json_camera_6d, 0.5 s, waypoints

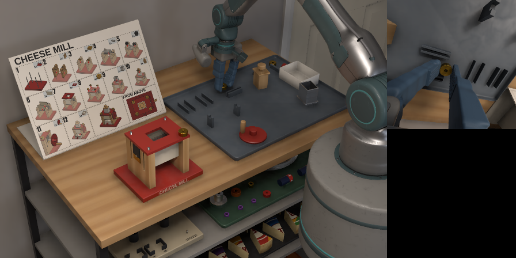R 85 -140 2105, -8 83 55, -79 28 -54, 25. Base. Camera 1165, 1 -81 -59
{"arm": {"position": [0.085, -0.140, 2.105], "rotation": [0.606, 0.474, -0.639, -0.792, 0.283, -0.541], "gripper": 0.025}, "base": [0.000, 0.000, 0.000]}

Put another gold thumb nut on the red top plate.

{"arm": {"position": [0.044, -0.155, 2.007], "rotation": [0.941, 0.202, -0.271, -0.336, 0.480, -0.810], "gripper": 0.000}, "base": [0.000, 0.000, 0.000]}
